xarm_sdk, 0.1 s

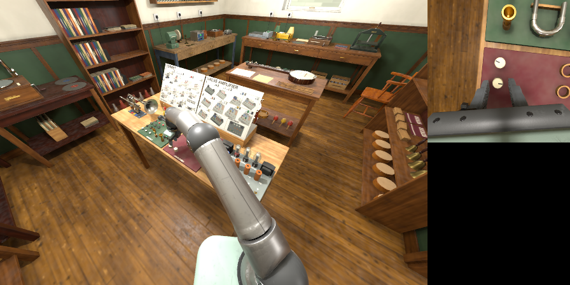R 614 458 87, 9 22 -97, 93 -36 1, 35. Head 5 46. Camera 13 156 718, 70 6 -72, 8 -100 0
arm.set_servo_cartesian([614.0, 457.6, 87.1, 179.5, -13.7, 69.1])
arm.set_gripper_position(268)
head.move(4.5, 45.8)

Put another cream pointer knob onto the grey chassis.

arm.set_servo_cartesian([628.0, 481.8, 68.6, 179.6, -14.8, 64.9])
head.move(4.4, 45.8)
